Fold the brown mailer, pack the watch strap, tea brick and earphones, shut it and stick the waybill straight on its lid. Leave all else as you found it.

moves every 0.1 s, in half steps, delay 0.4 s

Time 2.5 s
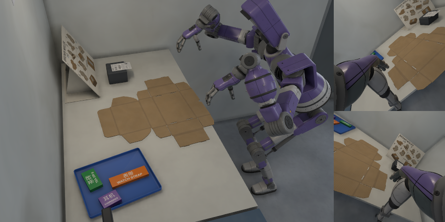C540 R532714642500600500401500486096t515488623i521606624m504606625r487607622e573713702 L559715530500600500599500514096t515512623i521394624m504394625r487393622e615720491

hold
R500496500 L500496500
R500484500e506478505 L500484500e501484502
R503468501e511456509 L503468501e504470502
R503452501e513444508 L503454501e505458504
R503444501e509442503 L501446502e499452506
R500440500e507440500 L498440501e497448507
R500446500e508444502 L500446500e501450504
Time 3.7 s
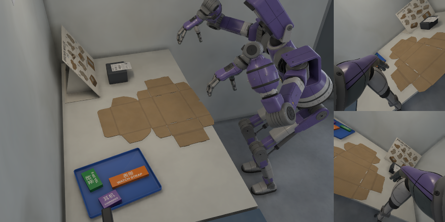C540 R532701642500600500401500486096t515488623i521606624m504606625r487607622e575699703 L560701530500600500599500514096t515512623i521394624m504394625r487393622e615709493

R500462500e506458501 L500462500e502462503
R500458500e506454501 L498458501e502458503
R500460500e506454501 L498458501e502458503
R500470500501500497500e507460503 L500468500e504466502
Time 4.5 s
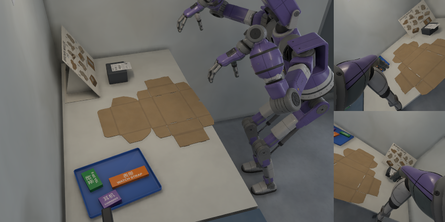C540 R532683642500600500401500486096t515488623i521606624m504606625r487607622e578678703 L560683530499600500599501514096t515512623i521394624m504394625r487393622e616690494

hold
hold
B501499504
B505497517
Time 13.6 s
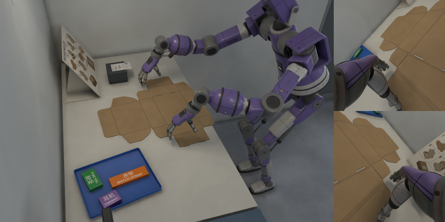C540 R478758629507599515418514444096t515488623i521606624m504606625r488607622e563719657 L518757516515599492599486508096t515512623i521394624m504394625r487393622e608711509

R587502527502504499500 L567502529m501502501
R589502530501504497500 L565504528501506497500
R579504530499504496500 L559504525e542498476
R572504530502504496500i501499501 L556504522501504497500i501502501
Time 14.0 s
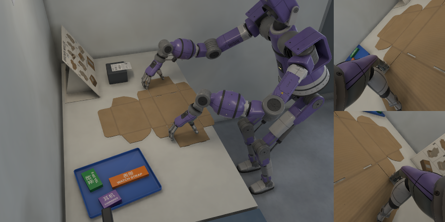C540 R484760627506599515418513445096t515488623i520606624m504607625r488607622e568725660 L521760521513599492599487508096t515512623i520394624m503392625r487393622e611713508

R564504529502504496500 L550506519502504496500m501504501
R557504529502504496500i501499501m500497501 L544506518502506496500
R546504524501506494500 L535506515
R537504518 L527506511499504496500m501504500
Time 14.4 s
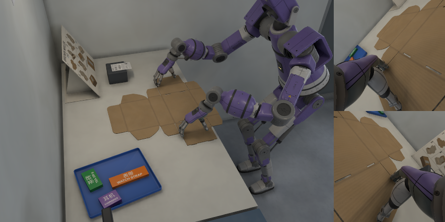C540 R503760633505599514416512447096t515488623i521607624m504608625r488607622e582738672 L535760527512599491599488504096t515512623i521394624m504391625r487393622e623714501

R522504511m501497501 L516506506
Rm501497501 Lm500504501
Rm500496501 L503506501502500496500
Ri499499500 Lm500505501
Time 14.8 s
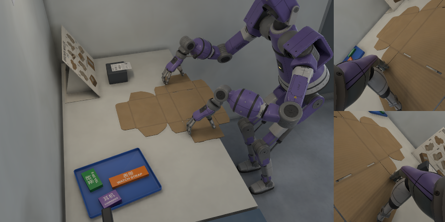C540 R513760638506599514415512450096t515488623i522606624m504608625r488607622e588741676 L542760530512599491599488501096t515512623i521394624m504392625r487393622e627714499

Rm500495501
Lm501505501
R501502502t500502501i499493502m500497501r500497500 L503502498t500498501i500503501m500503501r500503500
R495486506t500508501i500487501m500498500r500492500 L500486493t500492501i500508501m500502501r500508500
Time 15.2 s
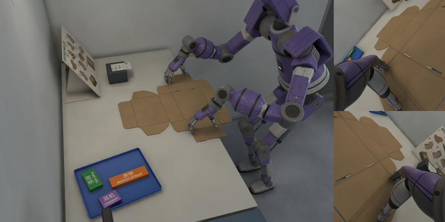C540 R515760639507599514414513450096t515488623i522606624m504608625r488607622e589742677 L544760531512599491599488500096t515512623i521395624m504393625r487393622e628714499

R489466508502500499500t500512501i500484501r500488500 L496470491501502497500t500488502i500512501m500501501r500512500
R481448504495496503500t500514501i500488500r500488500 L499466516499508498500t500486501i500512500r500512500
R479444495490492507500i500489500m500501500r500488500 L508476546498514501500i500510500r500512500
R478456489482486513500i500494500r500488500 L513488561498524504500t500495500i500504500r500505500
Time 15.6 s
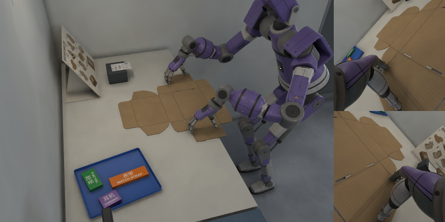C540 R515759639508599514414514450096t515490624i521599625m504606625r488603622e589741678 L544759530513599492599487500096t515510624i521398625m504394625r488397622e628714499

R478478486477480516500t500502498i500495500r500495500 L512496555498532504500i500504500r500505500
R478496486474478515500t500507499r500495500 L512502552496536505500t500499498
R476500490474478515500t500503500i500496500m500497500r500503500 L510502554497536507500t500501500m500503500r500498500
R476502490475478517500t501518499i500488499m500491501r500502500 L509502555499536506500t500485500i499511499m500509500r500498500
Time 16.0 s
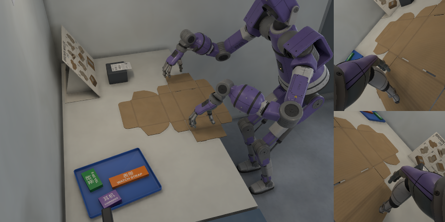C540 R511750639504599510416508447076t515504626i521585625m504606625r488590622e585738677 L545754536512599490599488493078t515496627i521411626m504394626r488410622e626713499

R475500488474478518500t500502500i500501500m500495500r500498500 L510504554499536506500t500497500i500501500m500504500r500501500
R473500489474478518500t500501500i500503500m500492500 L512504552499538506500t500500499i500498500m500507500
R474500491474478518500t499495500m500490499 L514504549497538507500t500505499m500510499
R474502491474478518500i500502500m500488500 L514502549496536505500m500511500e492498503
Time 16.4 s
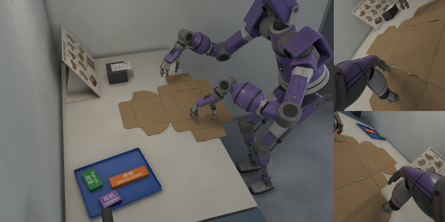C540 R506748636492599492425489434069t515509624i521581625m504605625r488586622e586739678 L547754546504599486595491469076t515496625i521414626m504395626r488411622e626714500

R476504490474478518500m500488500 L514504551498536504500t500497500i500501500m500502500
R477504492475478517500t500510499i500495500m500499500 L511504551499536506500t501480498i500511499m500502500
R478502493475478517500t502526495i500486498m500496499 L509506552499536506500t500501500i500500499m500502500
R477502494475478517500t500498500i500501500m500496500 L510504554497536507500t500505500i500497500m500505500
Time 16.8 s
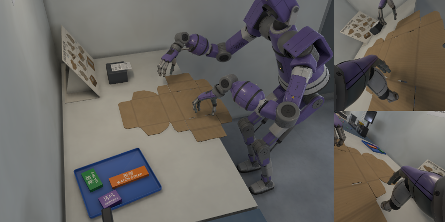C540 R500748632481594470441465427059t515512624i521581625m504591625r488583622e587740678 L549755558495598483582494443066t515493624i521414625m504409625r488413622e625715501

R478504496475478517500 L509502552497536507500t499509501i500495501m500506500r500502500
R478506496475478517500 L512502552499536506500t500504500i500498501m500503500r500501500
R478506496475480517500 L513506554498538504500
R486502497485488510500 L512506552498536504500i500499500r500499500
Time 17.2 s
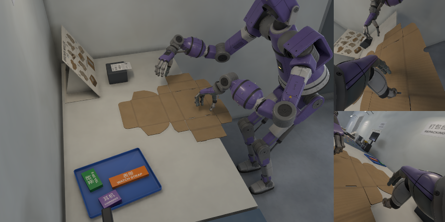C540 R496748630477585453456448427038t516527622i521573624m504586625r488583622e585739676 L551756567488598484567496426055t515485624i521419625m504410625r488413622e623716502

R494500499493494505500 L510506549496534505500
L507502531498522504500
hold
hold
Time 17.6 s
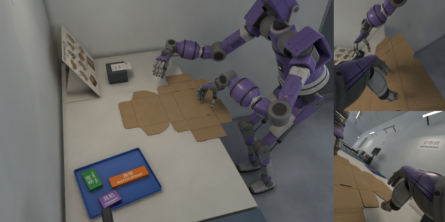C540 R491749629476572435475431432055t515512624i521581625m504582625r488583622e577734671 L554757579480597487543497410062t515492624i521414626m504414625r488414622e618718506

hold
R498516497 L498522497
R496530491 L497542495
R495538486 L498538497500502500500
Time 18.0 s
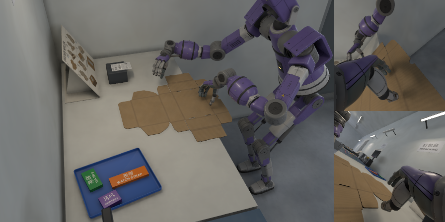C540 R491748629476572435476430433055t515512624i521581625m504582625r488583622e577733671 L554757584477596488534496406063t515492624i521414626m504414625r488414622e616718508

R497534482500502500500
R508522458 L500506500500500500500
R517508437 L496498498
R515500448 L473482489502498489500m500499500
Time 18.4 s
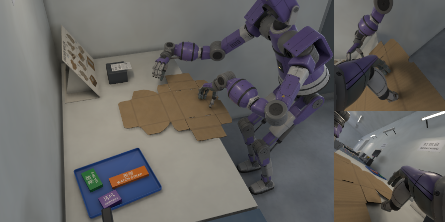C540 R490752628476572435475430432055t515512624i521581625m504582625r488583622e577733670 L554761583477597488534497406063t515492624i521414626m504414625r488414622e617719508

L443466481507498478500
R499500498 L419472478511498470500
L412492478512500468500
L416518478510500476500
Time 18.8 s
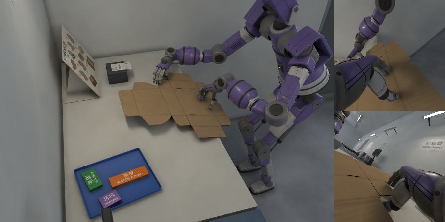C540 R492756618476572435475431433055t515512624i521581625m504582625r488583622e578736666 L554762583477597489534497406063t515492624i521414626m504414625r488414622e618720508

R500498500 L435534480505500487500
R502492492 L461530486
R502484482
R503474476502500499500
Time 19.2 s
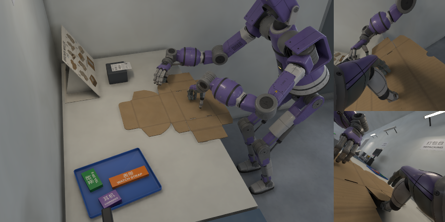C540 R492756617476572435475431433055t515512624i521581625m504582625r488583622e579737665 L538758579498600496533497406063t515492624i521414626m504414625r488414622e606715514

R503468476503500498500t501502500 Li498500500
R505466472508500497500 Lm499499501
R506468467511500495500 L498518494i497500500
R505472462514500495500t501502501 Lm499498501
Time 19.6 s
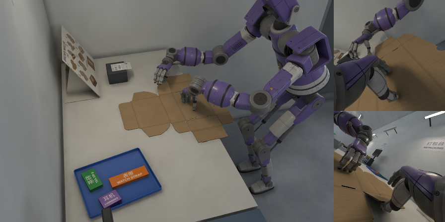C540 R493753615476572435475431433057t514510624i521581625m504582625r488583622e580737664 L532761578501600499533499405062t515492624i523414626m505415625r488414622e601715521

R505478458514500495500
R506486452514500495500t502503501
R507494451513500494500 Li498500500
R508500448514500495500t501503500 Lm499497501
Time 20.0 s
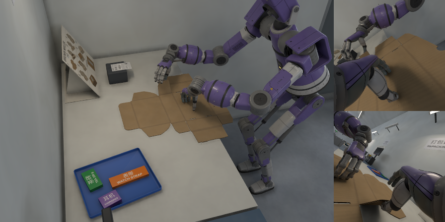C540 R494747610477576440473436428056t514511624i521581625m504582625r488583622e580738663 L532761578501600500533499405062t515492624i522414625m504415625r488414622e601715521

R508508448514500495500
R509516453514500495500
R508522455513500494500t500502499e493494493
R507528461514500495500e492494496 Lm498497502
